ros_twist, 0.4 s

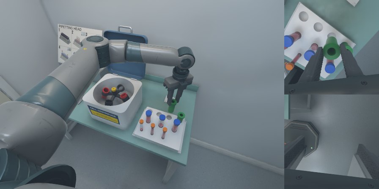R 417 -437 480, 0 0 -100, 0 -100 0, 128. L 610 29 183, 0 0 -100, 69 -72 0, 40. Base. Head 21 45. Camera 131 27 692, 66 25 -71, 35 -94 0

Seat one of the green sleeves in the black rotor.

right_twist: {linear: {x: 0.000, y: -0.001, z: 0.000}, angular: {x: 0.00, y: 0.00, z: 0.00}}
right_gripper: {position: 0.128}
left_twist: {linear: {x: -0.021, y: 0.174, z: 0.194}, angular: {x: -0.07, y: 0.15, z: -0.38}}
left_gripper: {position: 0.035}
cmd_vel: {linear: {x: 0.000, y: 0.000}, angular: {z: 0.000}}
head: {pan: 0.00, tilt: 0.00}
